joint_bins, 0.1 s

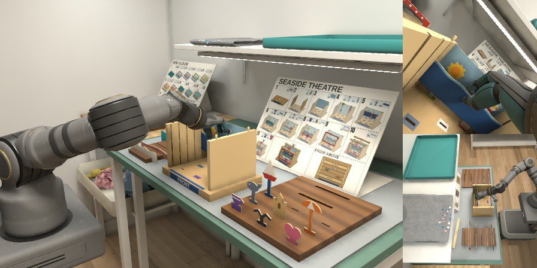R joints 66 69 90 115 -125 49 73, 587 13 112, 34 2 -94, 94 -1 34, 0, tips 12 36 103, 18 46 106, 3 47 105. Torso joints 474. Base. Camera -33 -779 445, 55 78 -29, 81 -58 -2

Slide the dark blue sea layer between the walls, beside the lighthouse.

127 130 125 129 123 127 131 0 128 128 128 128 128 128 128 128 128 128 128 128 128
